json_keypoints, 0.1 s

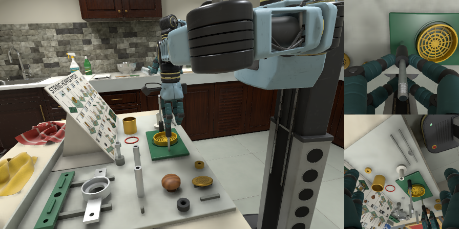R 378 -294 251, 9 24 -97, -94 35 0, 112, tips 18 -66 131, 19 66 131, -19 66 131, -19 -66 131. L 375 74 133, 0 0 -100, 17 -99 0, 14, tips 18 16 131, 19 -15 131, -19 -7 128, -19 6 127. Base. Camera 398 680 377, -3 -94 -34, -100 5 -4
{"right": {"points": [366.7, -323.4, 367.1, 439.5, -317.2, 251.4, 316.1, -271.1, 251.2], "thumb": [18.1, -66.3, 131.1], "index": [18.6, 66.5, 130.8], "middle": [-18.6, 66.4, 130.8], "ring": [-18.6, -66.4, 131.1]}, "left": {"points": [375.8, 73.8, 253.2, 378.0, 56.8, 133.2, 372.4, 90.5, 133.2], "thumb": [18.4, 15.5, 130.6], "index": [18.6, -14.8, 130.5], "middle": [-18.6, -6.7, 127.7], "ring": [-18.6, 6.1, 127.4]}, "base": [0.0, 0.0, 0.000]}

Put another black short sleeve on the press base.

{"right": {"points": [366.4, -322.9, 367.4, 439.2, -316.7, 251.6, 315.8, -270.7, 251.4], "thumb": [18.1, -66.2, 131.1], "index": [18.6, 66.4, 130.9], "middle": [-18.6, 66.3, 130.9], "ring": [-18.6, -66.3, 131.1]}, "left": {"points": [375.2, 74.3, 245.7, 376.4, 64.1, 125.8, 373.0, 84.3, 125.7], "thumb": [18.3, 7.4, 128.0], "index": [18.6, -1.9, 125.0], "middle": [-18.6, -3.2, 125.9], "ring": [-18.6, 2.7, 125.7]}, "base": [-0.1, 0.0, 0.000]}
